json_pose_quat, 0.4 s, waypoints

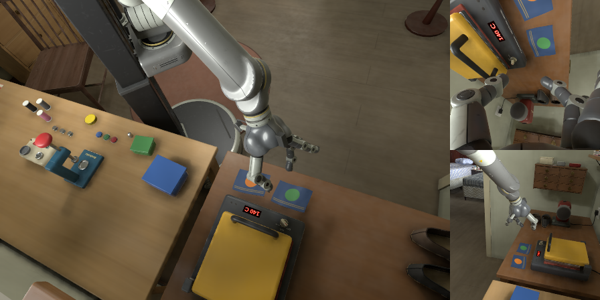R 213 -691 191, 6 -48 -87, 93 35 -14, 59, tips 0 -42 176, 30 125 157, 0 40 178, -30 119 162. Camera 77 -901 834, 5 47 -88, 92 -37 -15
{"arm": {"position": [0.213, -0.691, 0.191], "rotation": [0.162, 0.536, 0.806, -0.191], "gripper": 0.059, "thumb": [0.000, -0.042, 0.176], "index": [0.030, 0.125, 0.157], "middle": [0.000, 0.040, 0.178], "ring": [-0.030, 0.119, 0.162]}}

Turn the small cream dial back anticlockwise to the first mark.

{"done": true}
